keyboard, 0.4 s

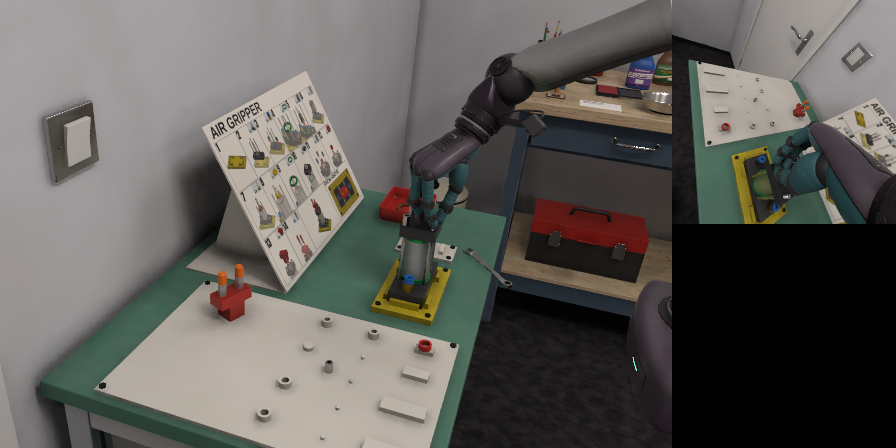R 181 435 891, 1 100 0, -91 1 -40, 0, tips 15 38 124, 23 53 125, 6 53 124, -10 43 56, -22 41 51. Base. Camera 588, 3 46 89, 100 -6 0

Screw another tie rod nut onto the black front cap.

> a1 s1 e20 x1
